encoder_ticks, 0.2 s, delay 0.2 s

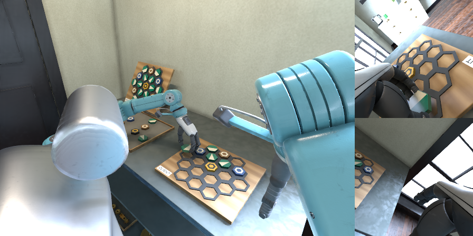R joints 155 59 -64 107 99 -115 50, 482 -297 296, 0 0 -100, 100 0 0, 96, tips 15 -12 123, 21 106 124, 4 106 125. L joints 114 43 -68 92 106 -78 -27, 618 145 65, -1 0 -100, -23 97 0, 39, tips 15 -19 124, 21 -73 125, 4 -74 125. Torso joints 30. Base. Camera 199 -374 550, 51 73 -46, 83 -56 3
3809,2720,1314,3265,3178,734,2619,96,15,-12,123,21,106,124,4,106,125,3343,2537,1273,3095,3254,1166,1745,39,15,-19,124,21,-73,125,4,-74,125,30,0,0,2048

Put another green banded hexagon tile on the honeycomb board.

3809,2720,1314,3265,3179,735,2619,96,15,-12,123,21,106,124,4,106,125,3319,2537,1268,3102,3237,1188,1740,24,16,-33,122,21,-64,123,4,-69,124,30,0,0,2048
